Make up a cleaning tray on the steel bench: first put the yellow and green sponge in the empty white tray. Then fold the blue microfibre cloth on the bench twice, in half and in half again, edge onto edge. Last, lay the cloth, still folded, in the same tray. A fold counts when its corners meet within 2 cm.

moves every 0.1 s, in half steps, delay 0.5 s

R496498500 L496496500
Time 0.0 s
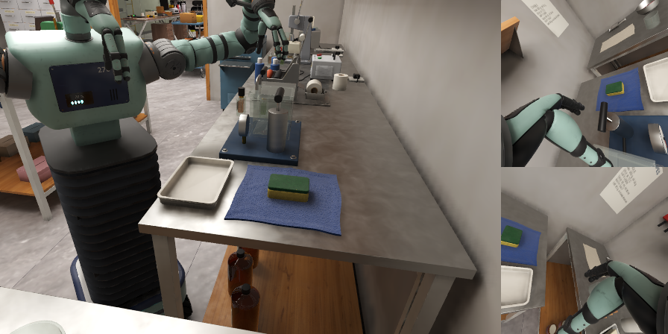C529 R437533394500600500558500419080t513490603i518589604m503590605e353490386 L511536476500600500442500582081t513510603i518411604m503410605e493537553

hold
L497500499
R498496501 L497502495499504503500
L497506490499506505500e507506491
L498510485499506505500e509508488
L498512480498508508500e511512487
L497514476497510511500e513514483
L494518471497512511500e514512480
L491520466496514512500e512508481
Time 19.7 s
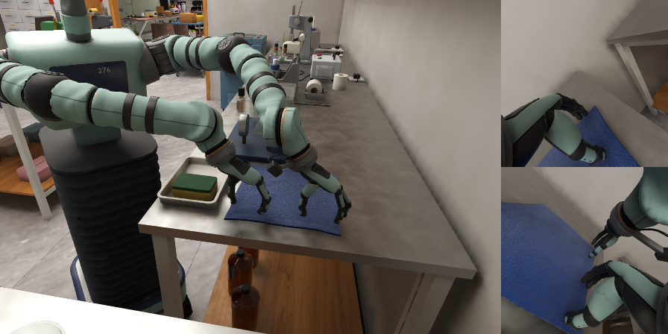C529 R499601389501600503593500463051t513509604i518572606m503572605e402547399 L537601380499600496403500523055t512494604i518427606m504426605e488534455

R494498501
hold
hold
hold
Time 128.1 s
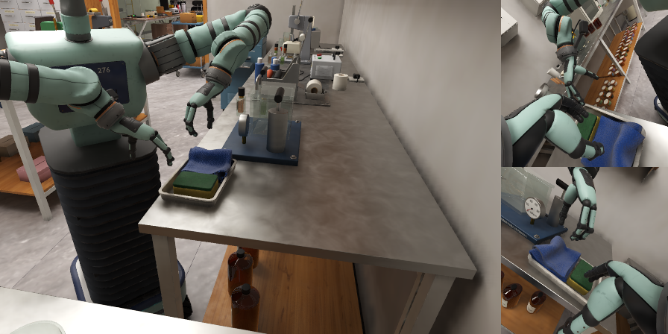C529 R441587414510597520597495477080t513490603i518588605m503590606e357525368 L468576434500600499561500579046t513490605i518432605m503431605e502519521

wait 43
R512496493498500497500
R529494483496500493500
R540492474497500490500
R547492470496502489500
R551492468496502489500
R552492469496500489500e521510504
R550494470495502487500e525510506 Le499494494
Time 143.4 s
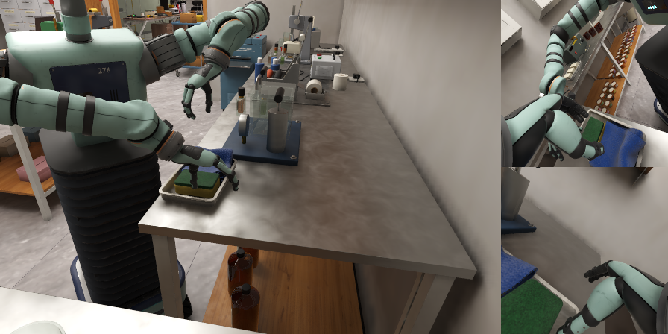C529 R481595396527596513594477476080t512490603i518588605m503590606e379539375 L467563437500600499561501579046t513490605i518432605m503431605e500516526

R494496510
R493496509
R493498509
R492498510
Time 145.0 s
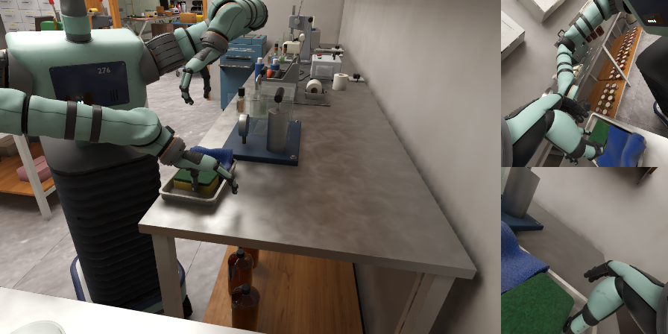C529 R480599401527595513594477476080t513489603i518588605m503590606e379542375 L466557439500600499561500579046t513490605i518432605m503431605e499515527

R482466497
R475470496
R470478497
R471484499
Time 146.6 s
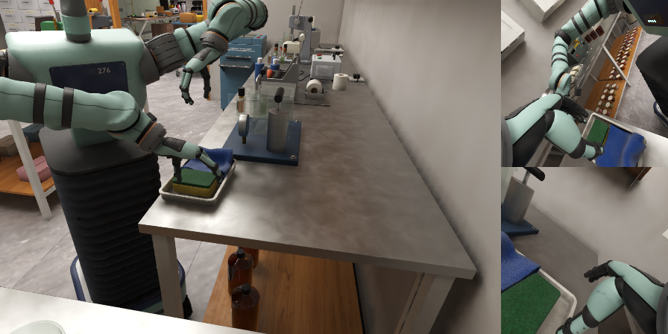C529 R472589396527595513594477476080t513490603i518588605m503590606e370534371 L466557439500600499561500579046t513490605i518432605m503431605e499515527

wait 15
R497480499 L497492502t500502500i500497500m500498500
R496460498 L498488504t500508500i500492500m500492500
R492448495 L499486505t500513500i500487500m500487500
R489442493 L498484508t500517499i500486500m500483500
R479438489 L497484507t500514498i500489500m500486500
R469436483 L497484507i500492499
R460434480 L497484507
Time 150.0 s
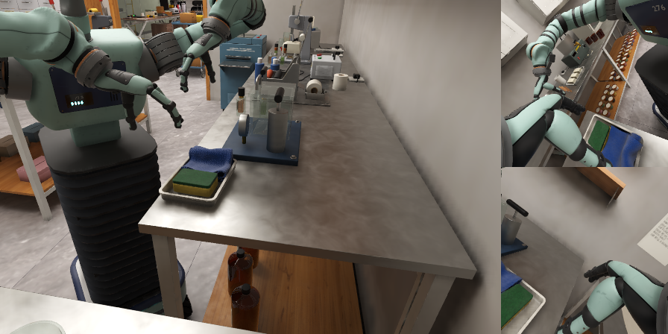C529 R455554386527595513594477476080t513490603i518588605m503590606e348513370 L467549442500600499561500579081t513510603i518414605m503411605e498515530

hold
hold
hold
hold
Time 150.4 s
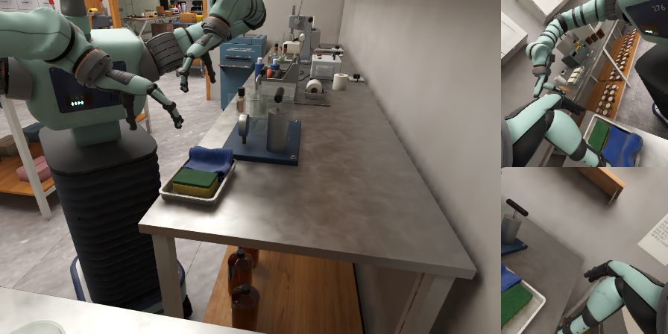C529 R455554386527595513594477476080t513490603i518588605m503590606e348513370 L467549442500600499561500579081t513510603i518414605m503411605e498515530

hold
hold
hold
hold
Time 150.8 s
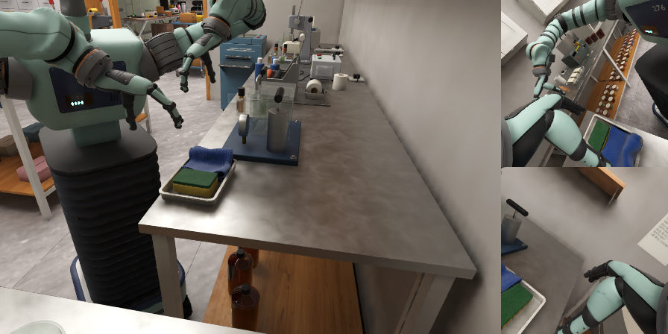C529 R455554386527595513594477476080t513490603i518588605m503590606e348513370 L467550442500600499561500579081t513510603i518414605m503411605e498515530

done
